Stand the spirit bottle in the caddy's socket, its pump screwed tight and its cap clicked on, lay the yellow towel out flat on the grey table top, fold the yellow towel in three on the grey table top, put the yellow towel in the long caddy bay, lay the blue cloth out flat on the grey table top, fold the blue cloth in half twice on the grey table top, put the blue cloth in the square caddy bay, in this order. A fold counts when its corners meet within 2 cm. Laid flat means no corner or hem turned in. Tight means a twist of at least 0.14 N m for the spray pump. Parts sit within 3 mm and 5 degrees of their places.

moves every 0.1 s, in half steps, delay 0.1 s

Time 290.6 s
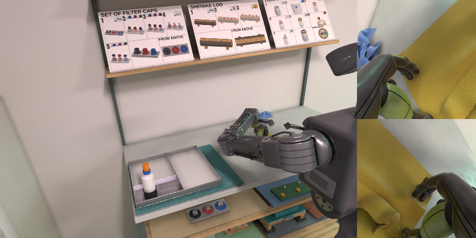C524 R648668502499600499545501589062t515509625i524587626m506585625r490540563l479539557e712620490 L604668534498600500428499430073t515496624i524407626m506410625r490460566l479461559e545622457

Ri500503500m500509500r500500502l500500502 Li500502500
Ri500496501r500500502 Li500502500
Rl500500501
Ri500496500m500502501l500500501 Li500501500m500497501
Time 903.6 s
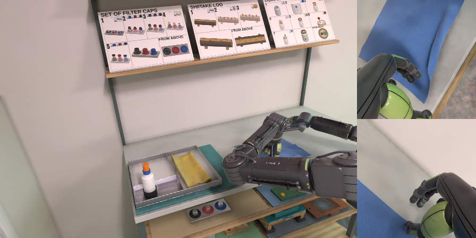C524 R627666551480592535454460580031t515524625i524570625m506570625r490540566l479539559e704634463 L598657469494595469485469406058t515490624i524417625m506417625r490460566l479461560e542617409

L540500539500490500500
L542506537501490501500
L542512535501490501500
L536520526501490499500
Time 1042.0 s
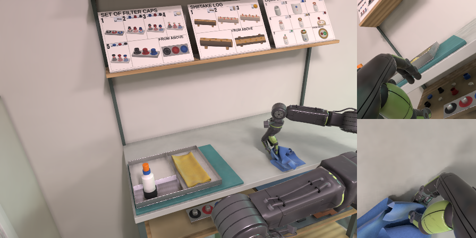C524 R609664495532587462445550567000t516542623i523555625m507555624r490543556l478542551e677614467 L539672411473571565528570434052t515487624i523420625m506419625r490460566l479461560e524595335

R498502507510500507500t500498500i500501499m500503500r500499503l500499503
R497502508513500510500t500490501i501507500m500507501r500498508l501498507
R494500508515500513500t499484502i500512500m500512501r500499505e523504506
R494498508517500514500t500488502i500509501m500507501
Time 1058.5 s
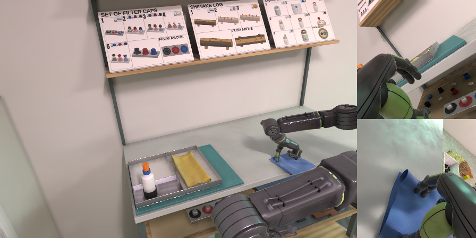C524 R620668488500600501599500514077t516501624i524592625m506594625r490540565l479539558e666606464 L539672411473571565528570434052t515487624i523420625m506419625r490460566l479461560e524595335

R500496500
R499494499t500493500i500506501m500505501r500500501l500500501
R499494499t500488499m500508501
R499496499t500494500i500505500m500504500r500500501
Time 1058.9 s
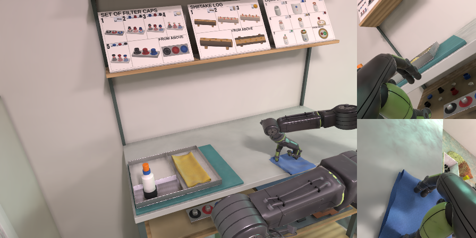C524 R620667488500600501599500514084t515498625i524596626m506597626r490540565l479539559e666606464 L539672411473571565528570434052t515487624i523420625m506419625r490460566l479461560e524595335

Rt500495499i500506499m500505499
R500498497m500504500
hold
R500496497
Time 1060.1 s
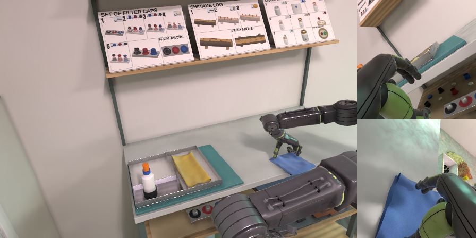C524 R619662488500600501599500514096t515490624i524604625m506604626r490540566l479539559e665601464 L539672411473571565528570434052t515487624i523420625m506419625r490460566l479461560e524595335

R503494497500494500500i500499500 L508498503
R503486497500486500500t500501501m500498500 L514498506503502500500
R504478499500478500500 L522498509504502501500
R506476500499472501500t500503501i500498501m500501500 L528496512504502501500
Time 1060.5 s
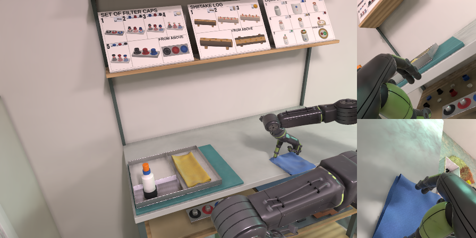C524 R619661487500600501598500521096t515490624i524603625m506603626r490540566l479539559e666600465 L541672412473570566527571435052t515487624i523420625m506419625r490460566l479461560e524596335

R507476502499468501500m500499500 L532496516504504501500
R510476502500464500500t500504500i500496500m500496499e522470512 L535494519504504501500
R511478500503462497500t500504501i500497501m500498500e520462512 L538494519506506500500
R514484500503464497500t500502500i500499499m500497500e520460509 L536494518506508500500
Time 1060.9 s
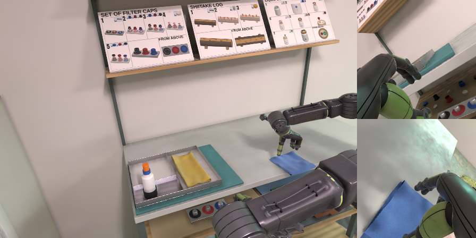C524 R621656488500600501589500545090t515495625i524599626m506600625r490540566l479539559e671595467 L548671416474568568525573436052t515487624i523420625m506419625r490460566l479461560e524601336

R520490497503464494500t500502500m500498500 L539498518506508497500
R523484498504464496500t500508501i500496500m500494500r500500498l500500498 L538494519506508497500t500499500
R527488493504464496500t500502499i500497498r500500501l500500501 L538496519506508497500m500501500
R527490493504464496500t500501499i500498498m500495500r500500501l500500501e532472508 L539496520506508497500
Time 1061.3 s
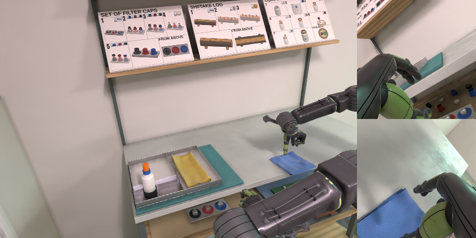C524 R625654488503600504574495567080t515500625i523594628m506596625r490540565l479539558e677588470 L556671420479566573522575438052t515486624i523420625m506419625r490460566l479461560e525607337

R527492493504466496500t500500499i500498498m500496500 L539496520506508497500
R527494493504466496500t500504500m500495500 L539494518506508497500t500499500
R527494493509466497500t500502500i500501500m500499500 L538492519506508497500i500501500m500501500
R527496493513466499500t500507500i500498500m500497500r500500499l500500499 L539496520506508497500
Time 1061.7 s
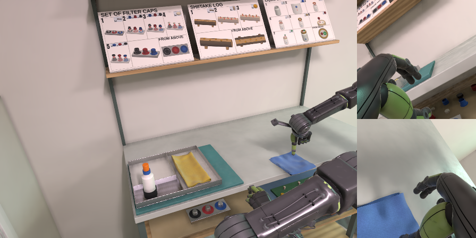C524 R630652487504600509553490584074t515502625i523592626m506591625r490540566l479539560e685583471 L564670425485563576520577440051t515486624i523420625m506420625r490460566l479461560e525613339

R526498492516468502500t500504500i500497500m500497500r500500499l500500499 L538498519504506499500
R524500490518470505500t500504500m500495500r500499500l501500500 L538498519504506499500t500499500
R527500491518470505500i500496500r500500501l500500501 L539496518506506497500i500501500
R527500491518468505500t500504500m500496500 L539494518506506497500m500501500
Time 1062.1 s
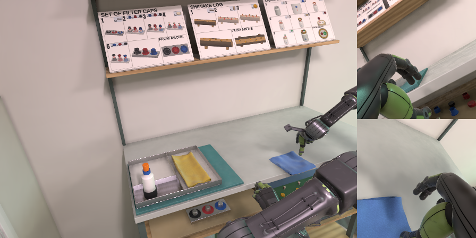C524 R635652486499598522532480593066t515507625i523589626m506587625r490540566l479539559e693581472 L572670429490560579519579442049t515485624i523421625m506421625r490460566l479461560e527620341

R527500491518468505500i500496500e531486501 L539492518504506496500
R526500489520470506500t500504500i500496500m500496500 L541492519503506497500t500499500
R524500488520470506500i500496500 L541494519504506499500t499500500
R521502485518470505500t500503500i500496500m500497500e538512502 L541496519506506497500t500499500i500501500m500501500
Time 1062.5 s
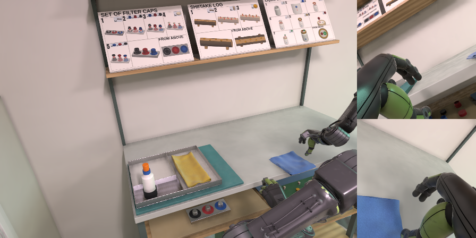C524 R640652484489593534511467594058t515511625i523584626m506583625r490540567l479539560e700578473 L581669434494558581518581444048t515484624i523422625m506422625r490460566l479461560e530626344

R520500483520470503500i500499500r500500499e544526502 L541494519506506497500
R523504481521472507500t500508499i500497499m500496499r500500498l500500498e547538502 L539494520506506497500t500499500e511530523
R523504478524474510500t500502500i500498500m500498500r500500499l500500499e542546501 L538492522506506497500
R520504475527476513500t500508499i500494499m500495499r500500498l500500498e540552501 L536492523506506497500
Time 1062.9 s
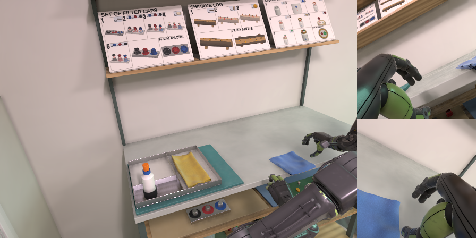C524 R644653481477587544492453588049t515516624i523580625m506579625r490540565l479539559e709583473 L589668438499554584517583447046t515484624i523422625m506423625r490460566l479461560e532634347

R520508472525478515500t500501500i500499500m500499500r500500501l500500501e537558498 L534494523503506497500
R520510469525478515500t500507500i500497500m500497500r500500499l500500499e537560495 L532492522506506497500e507512510
R519512468527478516500t499497501i500500501m500501501r500500502l500500501e533560491 L536492520506506497500
R516514468527478516500t500499500r500500501e531558489 L541494522506506497500t500499500i500501500
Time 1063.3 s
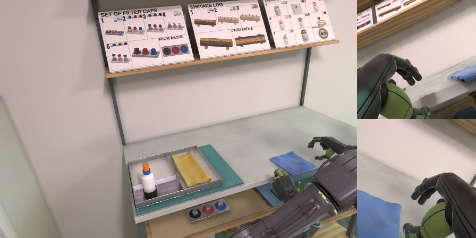C524 R647654475461574555484436575041t515521624i523577625m506576625r490540565l478539558e718594473 L596666444504551586517584449046t515483624i523422625m506423625r490460566l479461560e535639352

R512516469528478515500t500497500i500499500m501500500e533560485 L543494525506508497500
R510518473528480515500t500499500e533558482 L546496528506508497500m500501500
R507532476524484513500m500499500e524564479 L552502531504506499500
R503544477521488513500e513572479 L553504529504504499500
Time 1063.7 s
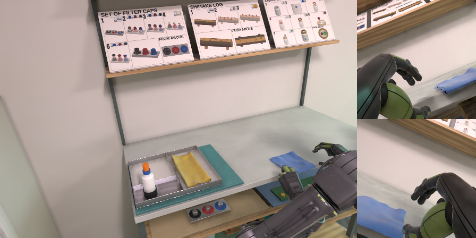C524 R649658469445557561482421558043t515518624i523576625m507577625r490540566l478539559e725607470 L606666450510548587516586451045t515483624i523423625m506423625r490460566l479461560e540645357

R502544482517492512500e509568478 L545504523504504499500
R500538486513496507500e509554478 L532504519
R500520492507498504500 L518502510501502499500
R499506496
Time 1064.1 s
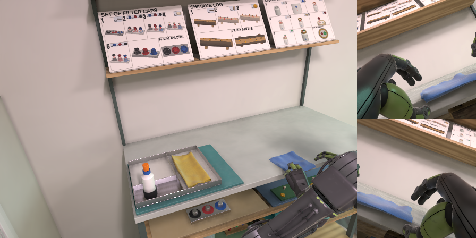C524 R649667466439547564484414548044t515517624i523576625m506576625r490540566l478539559e727621465 L615667455512546588515587453045t515483624i523423625m506424625r490460566l479461560e547652363

R499500499
hold
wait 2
R500498500 L500498497
hold
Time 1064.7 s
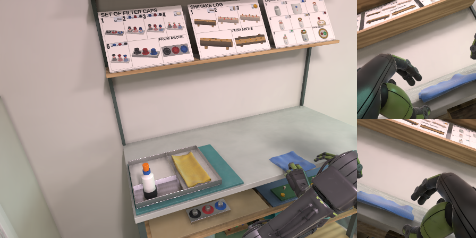C524 R649667466438546564485414548044t515517624i523576625m506576625r490540566l478539559e727622464 L615667455513546588516587453045t515483624i523423625m506424625r490460566l479461560e548653364

L500498497
R499498499 L500498497
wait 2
Re519508490
Re544522474
Re557528461
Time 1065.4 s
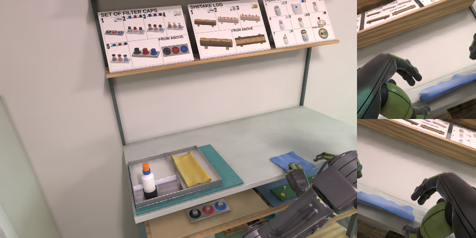C524 R648667466438546564485414548044t515517624i523576625m506576625r490540566l478539559e728623464 L615667455513546588516587453045t515483624i523423625m506424625r490460566l479461560e548653364

Re557530456
Re553530454
Re549530453
Re542528451
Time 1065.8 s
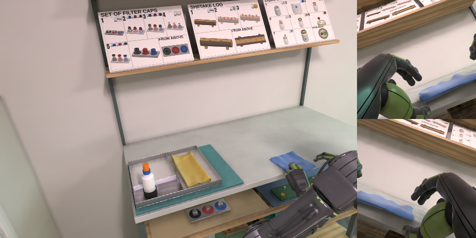C524 R649667466438546564485414548044t515517624i523576625m506576625r490540566l478539559e740629455 L615667455513546588516587453045t515483624i523423625m506424625r490460566l479461560e548653364

Re536528451
Re533528451
Re529526450
Re526524450
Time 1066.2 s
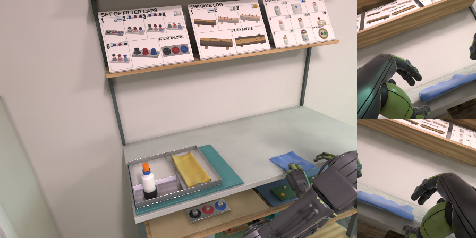C524 R649667466438546564485414548044t515517624i523576625m506576625r490540566l478539559e748635444 L615667455513546588516587453045t515483624i523423625m506424625r490460566l479461560e548653364

Re522524451
Re519526448
Re516526448
Re512526446
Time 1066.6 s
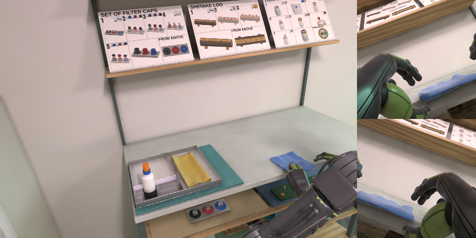C524 R649667466438546564485414548044t515517624i523576625m506576625r490540566l478539559e753641433 L615667455513546588516587453045t515483624i523423625m506424625r490460566l479461560e548653364

Re509526444
Re507524441
Re504524441
Re501526438
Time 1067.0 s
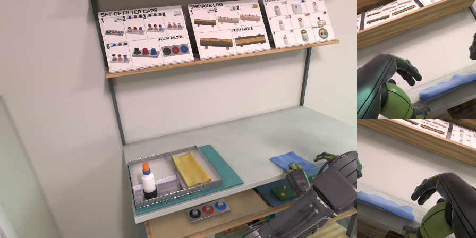C524 R649667466438546564485414548044t515517624i523576625m506576625r490540566l478539559e756646421 L615667455513546588516587453045t515483624i523423625m506424625r490460566l479461560e548653364

Re495526435
Re493526432
Re487524432
Re489518452
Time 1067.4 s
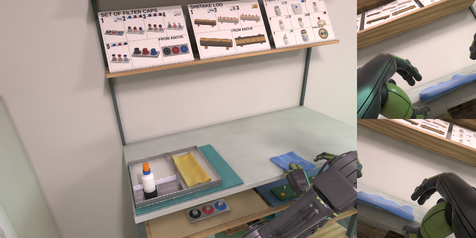C524 R649667466438546564485414548044t515517624i523576625m506576625r490540566l478539559e755651407 L615667454513546588516587453045t515483624i523423625m506424625r490460566l479461560e548653364

hold
hold
hold
R499500501
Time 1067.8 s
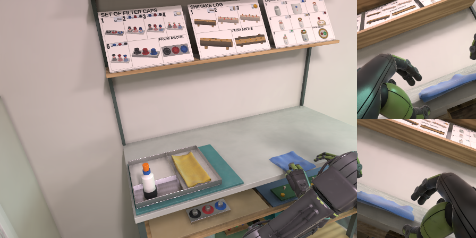C524 R649667466438546564485413548044t515517624i523576625m506576625r490540566l478539559e754654401 L615667454513546588516587453045t515483624i523423625m506424625r490460566l479461560e548653364

R497502503 L501500504
R496502504 L501502507
R494502506 L501504510
R491502506 L501504510499500501500t500501500m500499500
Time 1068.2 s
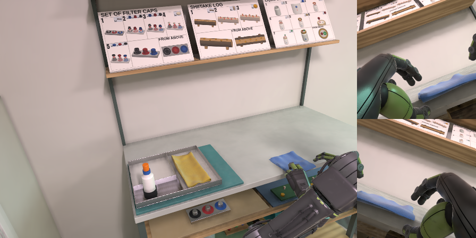C524 R648668467438546564485413548044t515517624i523576625m506576625r490540566l478539559e753654401 L616667455512545588516587453045t515483624i523423625m506424625r490460566l479461560e548653364

R491502506 L501504513
R493502507 L501502513
R493502507t500499500i500501500m500501500 L501502510
R493502507 L501502510
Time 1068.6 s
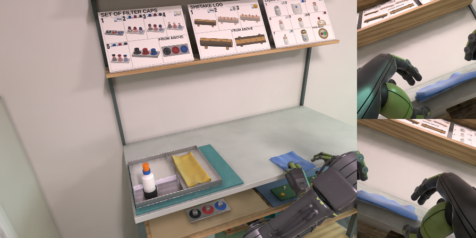C524 R646668468438546564485413548044t515517624i523576625m506576625r490540566l478539559e751655402 L616668458512546588515587452046t515483624i523423625m506423625r490460566l479461560e549654366

R493502507 L501502513
R493502507 L501502513i500499500
R493500507 L501500513e503498514
R493500507 L503500511
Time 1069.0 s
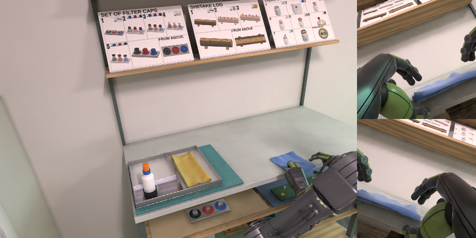C524 R645669470438546564485413548045t515517624i523577625m506577625r490540566l478539559e750657403 L616669461512546588515587452046t515483624i523423625m506423625r490460566l479461560e550654367

R491500508 L501500510
R491500508 L500500511
R491498508 L500498511
R493498507t500501500i500499500m500499500 L501498510i500501500
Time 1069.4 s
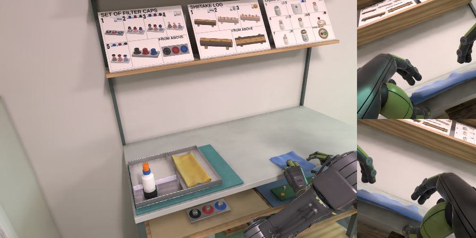C524 R643669471438546564485414548045t515517624i523577625m506577625r490540566l478539559e748658404 L617669463512546588515587452046t515483624i523422625m506423625r490460566l479461560e550654369

R494498508 L500496508
R494496508 L500494508
R496494507t500502500i500498500m500498500 L500492508t500498500i500502500m500502500
R497492506t500505500 L498490507t500495500r500500499l500500499
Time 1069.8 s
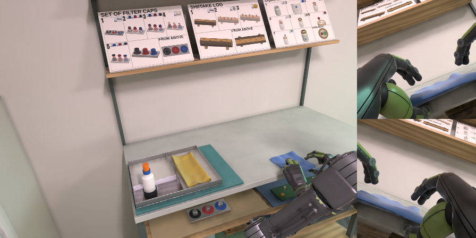C524 R642669473438546564485414548043t515518624i523576625m506576625r490540566l478539559e746659405 L617669465512546588515587452046t515483624i523423625m506423625r490460566l479461560e551654371

R499490504t500501500 L499488504t500498500l499500500
R499490501t500501500m500499500 L499488501t500499500i500501500
R499488501t500503500i500498500m500498500 L499488501t500498500i500502500m500501500
R500488500t500508499i500496500m500496499r500500498l501500498 L499486501t500492498i500505499m500504499r500500499l501500498
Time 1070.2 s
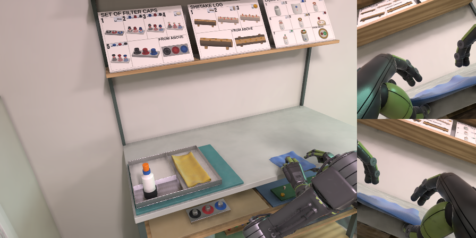C524 R641667474438546564485414548039t515520625i523574625m506574625r490540566l478539559e746659405 L616667466512546588515587452041t515481624i523425625m506425625r490460566l478461560e550654371

R500490500t500504500i500498500m500498500r500500499l501500500 L500486500t500496500i500502500m500502500r499500500l501500500
R500492500m500499500r500500501 L500488500t500499500i500502500m500503500r500500501
R500490503t499500500l500500501 L499488501t500496500i500502500r500500501
R500490503t500502499i500499500r500500501 L497488503t500493498i500504499m500503499r500500497l500500498
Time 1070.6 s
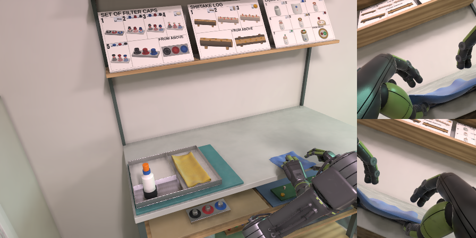C524 R642665474438546564485414548035t515522625i523572625m506572625r490540566l479539559e746659405 L616664466512546588515587452034t515477624i523428625m506428625r490460566l479461560e550654372

R499492504t499501499 L499490504t500501500i501500500m501500500r499500500l500499500
R499494504t499502499 L499494504r500500501l500500501
R500494503t499503500 L500496503i500498501l500500501
Rt499505500
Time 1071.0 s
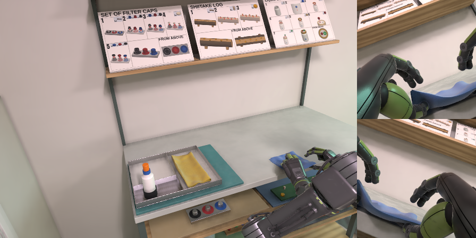C524 R641664474438546563485414548037t515519624i523571625m506572625r490540566l479539559e746659405 L616662467512546588515587452032t515476624i524429625m507429625r490460566l479461560e550653372

hold
Rt499506499
Rt499507499
hold
L499500501
Rt500499500
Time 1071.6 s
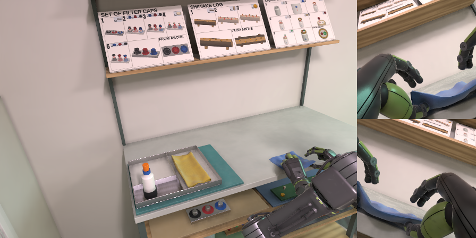C524 R642664475438546564485414548032t514524624i523571625m506572625r490540566l479539559e746659405 L616662467512546588515587452034t515477624i524429626m507429625r490460566l479461560e550653372

Rt501497500
hold
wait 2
Ri501499500m500499500 L500500500499500499500t500499500i500502499m500501500
R499500501497500497500t500502500i500499500 L500502500492500497500t500497500
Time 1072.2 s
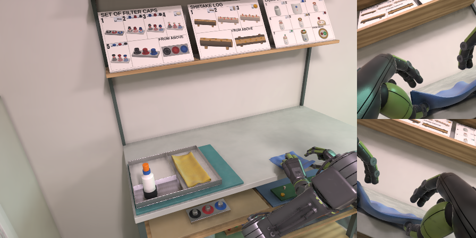C524 R642664475438546564485413548033t515523624i523571625m506572625r490540566l479539559e746659405 L616662468512546588515587452034t515477624i524429626m507429625r490460566l479461560e550653372

R497500503494500497500t500508499i500496499m500496499r500500498l500500498 L500504500483500494500t500493499i500504499m499503499r500500498l500500498
R497498503492500497500t500502500i500499500m500499500r500500499l500500501 L500504500479500493500t500499500i500500501m499500500r500500499l501500500e493494510
R499498501492500497500t500506499i500496499m500496499r500500498l500500499 L500504500478500491500t500495499i500502500m500503500r500500499l500500499
R499500499492500497500t500499500i500501500m500500501r500500501l500500501 L499504501477500494500t500500501i500502501m500503501r500500501l500500501
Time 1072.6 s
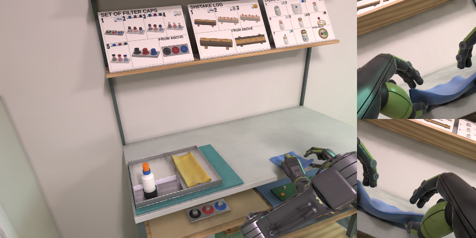C524 R641664475439550561483416552026t515527624i524568625m506569625r490540565l479539559e746659406 L616664467515556581519579442027t515473624i524431625m506430625r490460565l479461559e549653373

R499502499492500497500t501507498i500497499m500497499r500500499l500500499 L499502501480500494500t500502501i500501500m500501501l500500501
Rt500499500i500501500m500500501r500500501l500500501 L500500500487500496500t500496499i500503499m500502499l501500500
R500498500499500499500t500506499i500497500m500497499r500500499l500500499 Lt499500500i500501500m500501500l501500500
Rt499497502i500499501m500499501r500500501l500500501 Lt499500500m500502500
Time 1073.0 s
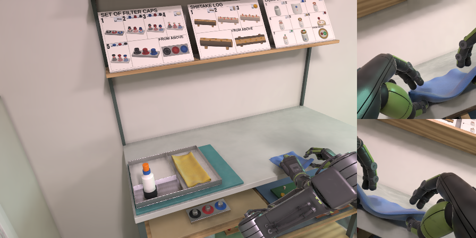C524 R641665475440554559482419556022t516530623i524567624m506567625r490540565l479539559e746659407 L616665467517565574522571433022t515471624i524434625m506433625r490460566l479461559e548651375

Rt500502500i500499500m500498499l501500500 Lt500502501
Rt500497501i500501500m500501500l500500501
Rt500498500i500500501m500500501
Rt500497501i500500501m500500501
hold
Ri500498500 Lt500498500i500501500
R500502497t500506499i500496499m500497499l500500499 L500500497t501493498i500504499m500502499r500500499
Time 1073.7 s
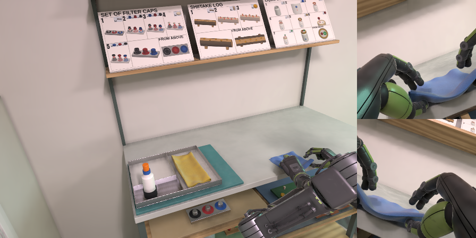C524 R641665475440554559482419556023t515528624i524566626m506566625r490540566l478539560e746659407 L616665467517565574522571433023t515472625i524434626m506435625r490460566l479461559e548651375

R501504496t500504500i500496500m500496500l501500500 L500502497t500496500i500504500m500504500r500500501
R501504496t500506499i500497499m500497499 L501502496t500495499i500503499m500502499r500500499
R500502497t500503500i500497500m500496500 L501502496t499498501i500503501m500504501r500500501
R500502497t500503499m500498499 L501502496t500498500i500502500m500501500
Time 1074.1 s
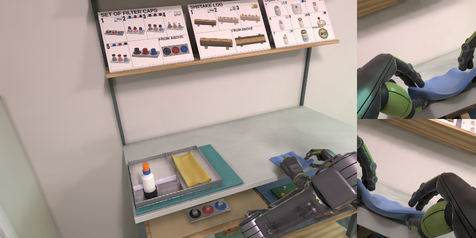C524 R641666475440554559482419556013t515533624i524561625m506562625r490540566l479539559e746659406 L616666467517565574522571433014t515467624i524438625m506438624r490460566l479461559e548652374

R500502497t501508498i499495499m500496499r500501498l500500498 L500502494t501492498i499505499m500504499r500500498l500500498
R500502497t500502500i500499500m500499500r499500500l499500500 Lt502484495i499509497m500508497r500500497
Rt501507498i499497499m500497499r500500498l500500498 Lt501488496i499507498m500507498r500500497l500500497
Rt501512496i499494498m500493498r500500497l500500497 Lt500494498i500504499m500504499r500500497
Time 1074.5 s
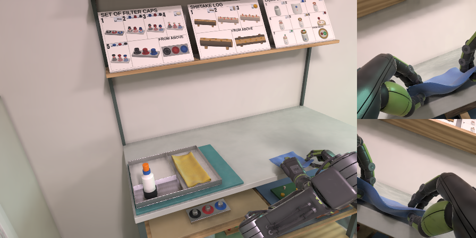C524 R641666474440554559482419556005t516538623i523558625m506559624r490540565l479539559e746659406 L616666466517565574522571433001t516459622i523443624m506443624r490460564l479461557e548652374

R500498500t501511496m500494498l501501497 Lt500496499m500502500r500500497l501499498
Rt500506498i500496499m500497499r500500497l501501497 Lt499499500i500502500m500500501r500500497l501499498
Rr500500497 Lm500501500r500500497l500500498
Rt501510496i499494498m500496498l500500498 Lt500492497i499505498m500504498r500499498l500500498
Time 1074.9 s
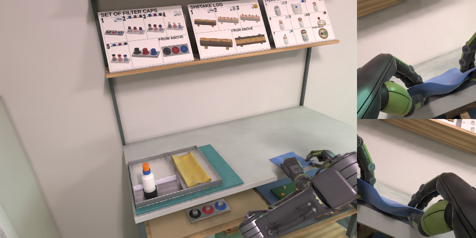C524 R641666474440554559482419556001t516540622i523557625m506556624r490540561l479540555e746659406 L616666466517565574522571433002t516460623i524444625m506443625r490460560l479460555e548652374

Rt501511496m500495498r500501497l500500498 Lt501487495i499507497m499507497r500499498
Ri499494498l500500498 Lt501487495l500499498
Rr500501498l500501498 Lr499499498
Ri499493498m499495498r500501498 Li498507498
Ll500499499
